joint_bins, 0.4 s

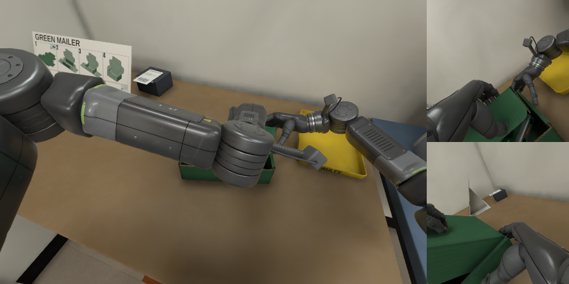R joints 68 43 -57 67 128 -64 -6, 579 -154 840, -43 76 -50, 87 49 0, 96, tips 15 -12 123, 21 106 124, 4 106 125, -12 107 122, -28 103 103. L joints 112 9 -98 115 36 -85 99, 496 -95 935, 41 -10 -91, -88 21 -43, 52, tips 15 -12 124, 21 -80 125, 4 -79 125, -12 -79 121, -28 -81 109. Torso joints 180. Base. Head 0 37. Camera 164 -2 1261, 69 0 -73, 0 -100 0

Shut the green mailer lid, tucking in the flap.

128 128 128 128 128 128 128 255 128 128 128 128 128 128 128 128 128 128 128 128 128 128 128 117 125 116 137 106 120 142 85 128 125 128 128 129 128 128 129 128 128 129 128 128 130 128 128 128 128 128 128 128
